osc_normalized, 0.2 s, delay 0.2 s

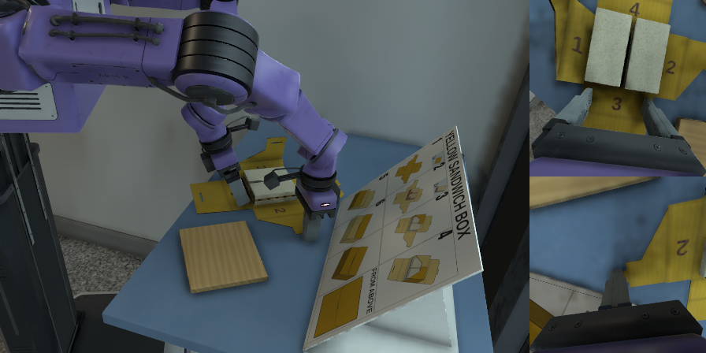R 537 -143 12, 1 0 -100, -18 98 -1, 0. L 394 21 18, 35 7 -94, 19 -98 0, 87. Base. Camera 349 -843 592, 10 84 -53, 99 -9 5

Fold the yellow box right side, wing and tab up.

[0.004, -0.017, 0.015, 0.000, 0.000, 0.000, 1.00, 0.000, 0.000, 0.000, 0.000, 0.000, 0.000, -0.86, 0.000, 0.000, 0.000]
